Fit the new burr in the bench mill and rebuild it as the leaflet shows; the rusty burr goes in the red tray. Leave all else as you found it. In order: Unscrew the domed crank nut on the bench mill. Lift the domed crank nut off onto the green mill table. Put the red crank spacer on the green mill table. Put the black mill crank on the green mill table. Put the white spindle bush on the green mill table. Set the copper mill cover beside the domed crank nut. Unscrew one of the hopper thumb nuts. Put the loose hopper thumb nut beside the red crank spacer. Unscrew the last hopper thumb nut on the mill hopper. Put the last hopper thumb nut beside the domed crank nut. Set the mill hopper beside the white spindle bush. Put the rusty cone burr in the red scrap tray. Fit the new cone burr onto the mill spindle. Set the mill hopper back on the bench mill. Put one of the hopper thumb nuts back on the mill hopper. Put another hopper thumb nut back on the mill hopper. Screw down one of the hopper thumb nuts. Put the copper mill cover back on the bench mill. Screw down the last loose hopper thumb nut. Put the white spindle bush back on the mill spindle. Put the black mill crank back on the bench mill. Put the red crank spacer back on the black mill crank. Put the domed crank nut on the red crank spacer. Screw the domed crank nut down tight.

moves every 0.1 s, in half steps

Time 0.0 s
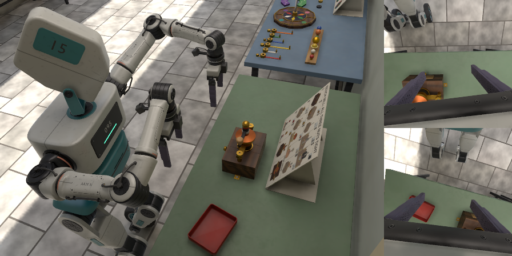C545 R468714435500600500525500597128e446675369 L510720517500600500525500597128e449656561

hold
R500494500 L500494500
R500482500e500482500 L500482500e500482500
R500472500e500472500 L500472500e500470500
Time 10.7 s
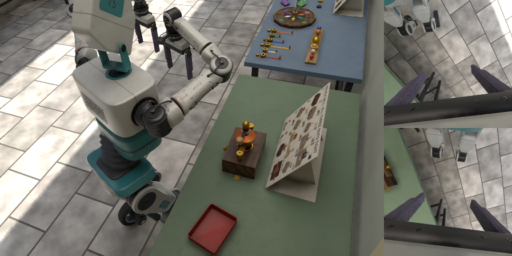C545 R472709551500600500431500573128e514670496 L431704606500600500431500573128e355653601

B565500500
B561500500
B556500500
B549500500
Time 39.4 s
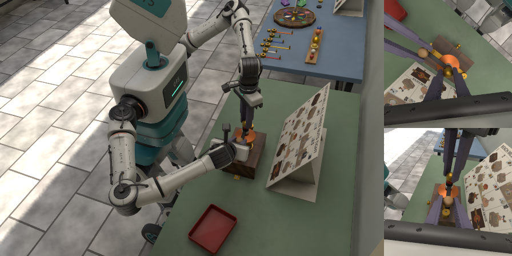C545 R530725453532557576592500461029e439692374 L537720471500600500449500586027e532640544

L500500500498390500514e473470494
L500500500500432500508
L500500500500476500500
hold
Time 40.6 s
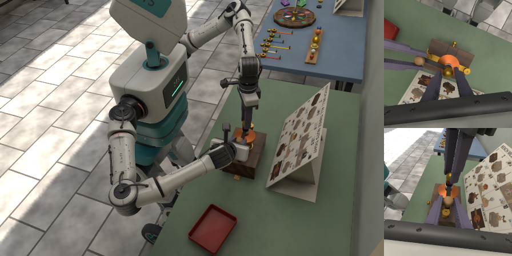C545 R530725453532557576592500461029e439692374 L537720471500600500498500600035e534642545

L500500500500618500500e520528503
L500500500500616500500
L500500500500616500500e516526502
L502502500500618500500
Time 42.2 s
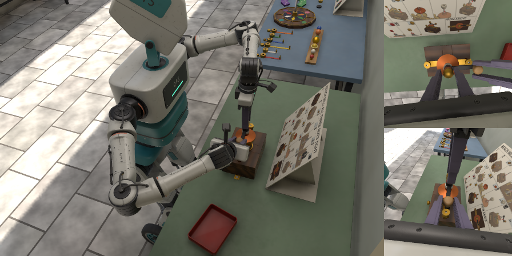C545 R530725453532557576592500461029e439692373 L537720471500600500459500409035e544663545

L500500500498618500500e504516499
L500500500500618500500
L500500500500610500480e502510499
L500502500500568500500
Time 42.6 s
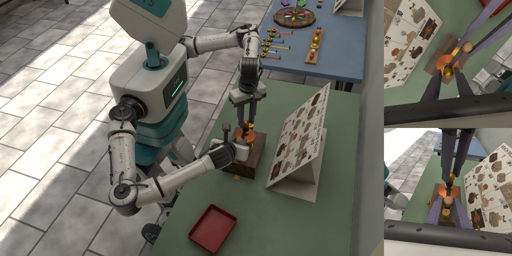C545 R530725453532557576592500461029e439692373 L537720471500600500405500468035e545666545

L500500500
L498500500500504500500
L500500500
hold
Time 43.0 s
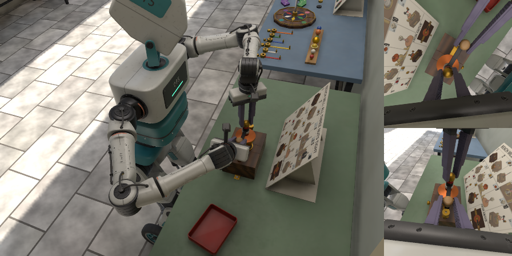C545 R530725453532557576592500461029e439692373 L537720471500600500404500472027e545667544

L500500500500490500500
L500500500500450500500
L500500500500406500500
L500500500500386500500e495482503
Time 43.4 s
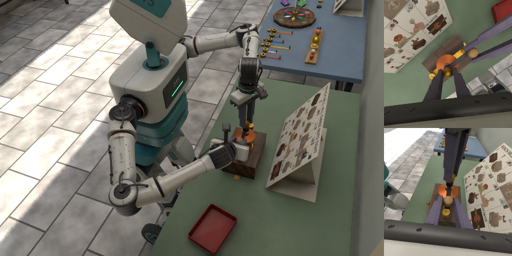C545 R530725453532557576592500461029e439692373 L537720471500600500428500431027e545666545

L500500500500382500500
L500500500500382500500
L500500500500382500500e495480503
L500500500500382502500
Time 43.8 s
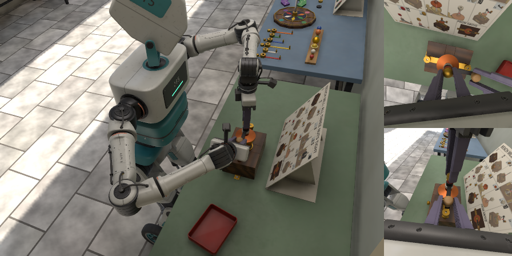C545 R530724453532557576592500461029e439692373 L537720471500600500509500400027e544662545

L500500500500382502500e493478503
L500500500500382500500
L500498500500382500500
L500498500500382500500e491478502
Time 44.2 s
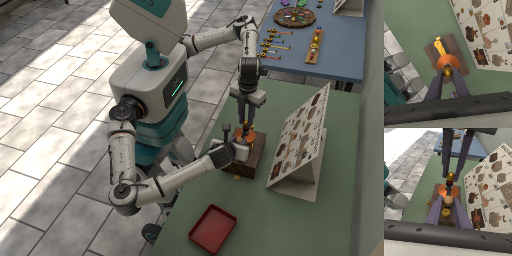C545 R530725453532557576592500461029e439692374 L537720471500600500584500445027e543658546

L500498500500382500500
L500498500500382500500e488474499
L500498500500382502500
L500498500500382502500e488474499
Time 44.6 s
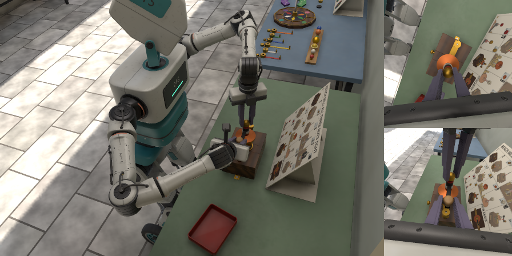C545 R530725453532557576592500461029e439692373 L537720471500600500595500531027e540652546

L498498500500382500500
L498498500500382500500e484472498
L498498500500382502500
L500498500500382502500e482472498
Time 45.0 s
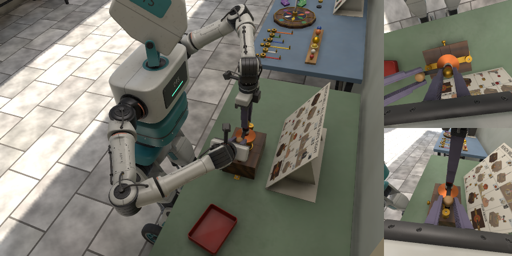C545 R530725453532557576592500461029e439692373 L537720471500600500535500594027e537646546

L500498500500382502500
L500498500500382500500e478470497
L500498500500384500500
L500498500500384500500e475468494
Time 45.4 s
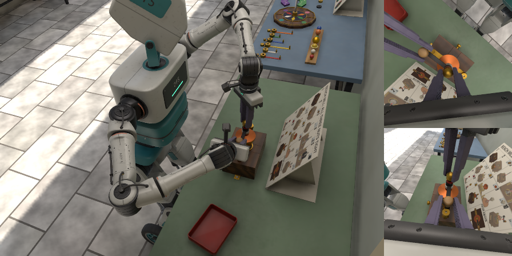C545 R530725453532557576592500461029e439692373 L537720471499600500449500586027e532640545

L500498500500390500500
L500494500500432498500
L500492500500476498500
L500488500
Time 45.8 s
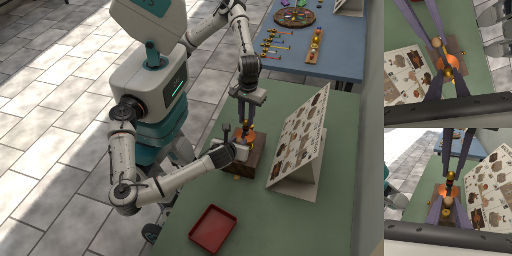C545 R530725453532557576592500461029e439692373 L537719471500600500418500557027e529636544

L500484500
L500488500
hold
L500498500
hold
R500500500500500500516
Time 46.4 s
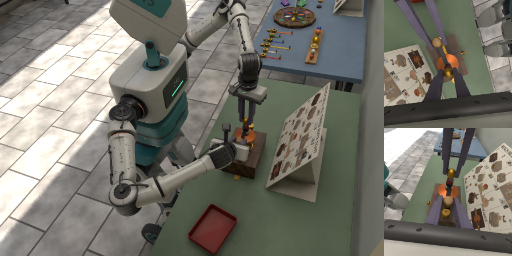C545 R530725453532557576592500461029e439692373 L537717471500600500418500558027e528635544

hold
hold
hold
L500496500
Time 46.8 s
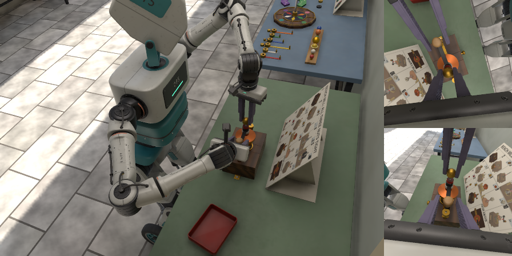C545 R530725453532557576592500461045e439692373 L537717471500600500418500558027e528635544

L500480500
L501464504500504500500
L503468515500520500500
L505486530500538500500e508500535
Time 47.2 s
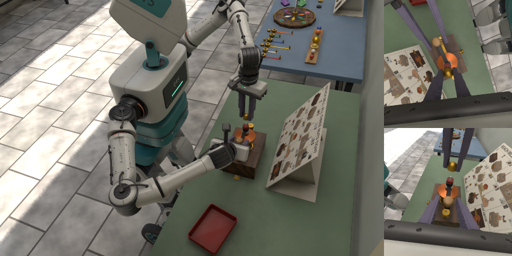C545 R529725453532557576592500461045e439692373 L537711472500600500422500563027e528634546

L508514551500562502500e520512554
R500496500 L511534568500580502500e531526569
R500478500 L512548573500588500500e534536572
R500456502498500500500 L510550570500590500500e531542567
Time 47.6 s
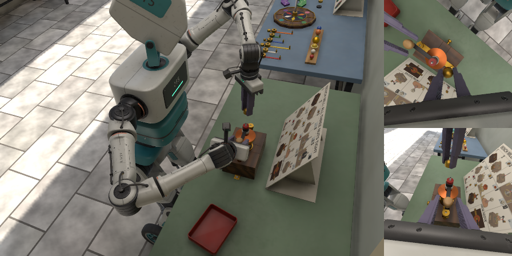C545 R530723453532557576592500461045e439692373 L539717486500600499468501595027e534639560

R503444507496500501500 L510554570502590500500e526544566
R507444516486500505497 L512558573502590499500e521548567
R515470534461500518500 L512560573500592498500e517550568
R521498550433500530500 L512558573500590500500e511548568
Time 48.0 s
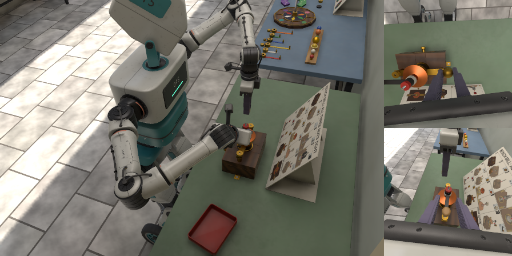C545 R531713457528569567592500461045e449683376 L542730501500600499536501593027e539650576

R525510553423500531507 L512556571502586500500e506546563
R523512549425500530500 L511552566502582500500e500546560
R518510539437502524500 L510552564500582500500e494544560
R513506534448502519500 L511556568500586500500e489546565
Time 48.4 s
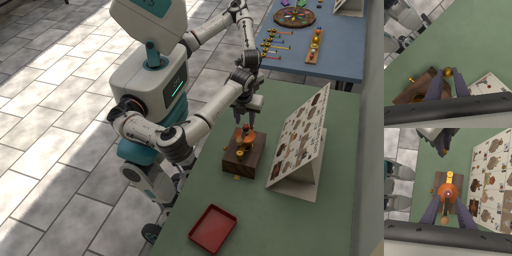C545 R536715468508598521592501461042e479661400 L544742516499600499585501553027e539660590

R507502522469500511500 L510558570500590498500e484548566
L512558573500592498500e477542562
R500500498498500500500 L511560566500588498500
L509562560500584500500
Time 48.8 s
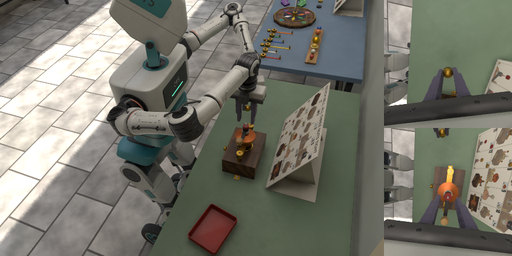C545 R537715470503600506592500461042e485656410 L547755532500600499599500488027e534670604

L506558543500558500500
L503550523502524499500
L501530506
L500510500500500500500
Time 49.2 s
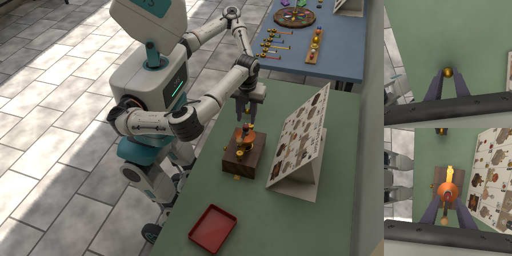C545 R537715470503600506592500461042e485656410 L548766538500600500593500463027e533676608

R500500502 L500500500
hold
L500500500
R500510500 L500510500
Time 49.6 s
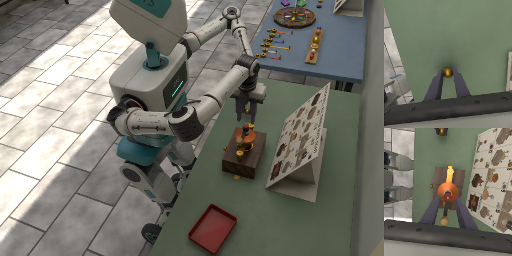C545 R537715471503600506592500461042e485656410 L548766538500600500593500463027e533676608

R501524504 L500526500
R501530504 L500532500e509504490
R501528502 L500524500
R500524500 L500514500
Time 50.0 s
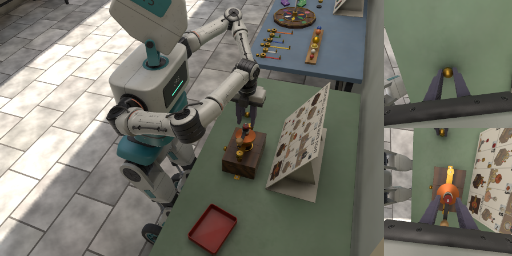C545 R537721471503600506592500461042e486658410 L548772538499600500593501463027e534677606

R500520500 L500506500
R500512500
hold
hold
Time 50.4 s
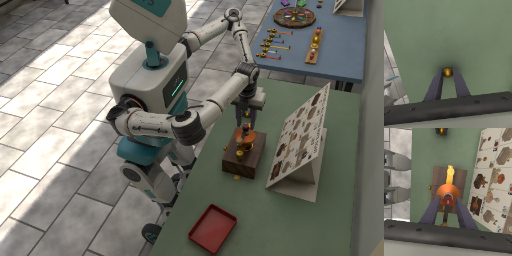C545 R537724471503600506592500461042e487660410 L548772538500600500593500463027e534677606

R500500500500500500469 L500500500500500500514
L500500500500500500513
hold
hold
hold
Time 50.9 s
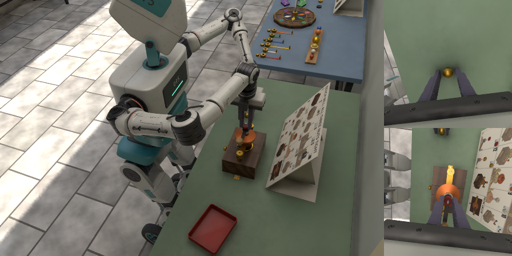C545 R537724471503600506592500461022e487660410 L548773538500600500593500463040e534677606

hold
hold
hold
R500484500 L500476500
R500468500 L501450496
